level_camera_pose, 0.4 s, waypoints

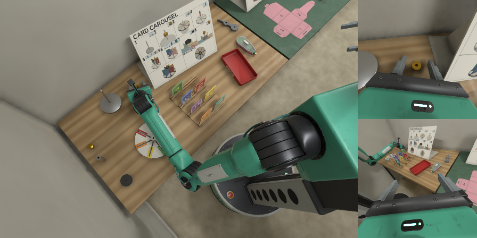R 711 730 613, -94 35 5, 7 5 100, 110. L -217 970 516, -30 57 77, 93 0 36, 58. Base. Camera 1767, 0 95 32, 100 0 0
R678683403406535505507505600110 L446743379470557577593500536058 B500500500

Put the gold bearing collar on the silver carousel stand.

L446744379470556577593499536051
